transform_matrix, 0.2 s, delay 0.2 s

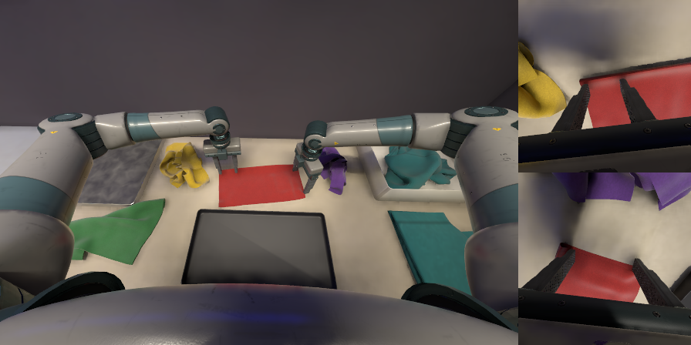R 552 -161 14, 1 0 -100, -95 -31 -1, 105. L 577 148 36, -1 0 -100, 13 -99 0, 55. Base. Camera 127 2 679, 56 2 -83, 3 -100 0
right matrix: 0.308 -0.951 0.007 0.552 -0.951 -0.308 0.004 -0.161 -0.002 -0.008 -1.000 0.014; gripper: 0.105
left matrix: 0.991 0.135 -0.008 0.577 0.135 -0.991 -0.003 0.148 -0.008 0.001 -1.000 0.036; gripper: 0.055
base: 0.000 0.000 0.000

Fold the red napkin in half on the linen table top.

right matrix: 0.308 -0.951 0.013 0.552 -0.951 -0.308 0.005 -0.162 -0.001 -0.014 -1.000 0.012
left matrix: 0.991 0.135 -0.006 0.578 0.135 -0.991 -0.002 0.148 -0.007 0.001 -1.000 0.020
